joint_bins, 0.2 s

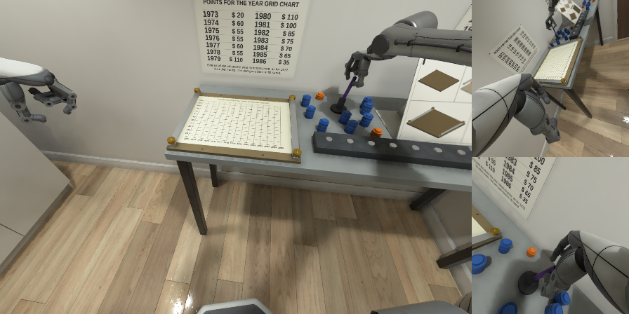R joints 85 72 -93 72 95 -40 20, 797 -516 902, 4 2 -100, 100 1 4, 17, tips 16 28 122, 18 74 124, 7 47 78, -11 44 69. L joints 92 95 -81 112 123 -55 -27, 576 364 983, 1 1 -100, -54 84 0, 20, tips 16 -25 122, 17 -76 123, 7 -47 80, -11 -44 71. Torso joints 576. Base. Camera 134 -9 1274, 67 -8 -74, -12 -99 0

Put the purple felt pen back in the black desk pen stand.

130 129 130 127 129 124 126 42 128 128 128 128 128 128 128 128 128 128 128 129 128 128 128 128 128 128 128 48 128 128 128 128 128 128 128 128 128 128 128 128 128 128 128 128
